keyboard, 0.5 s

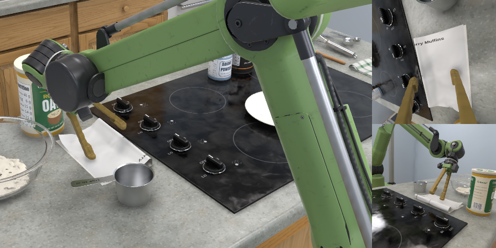R -154 693 1111, 38 86 33, -65 50 -56, 83. Camera 732, 2 50 86, 100 -5 0

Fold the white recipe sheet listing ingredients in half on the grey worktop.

> d4 f15 w3 k12 j14 x7
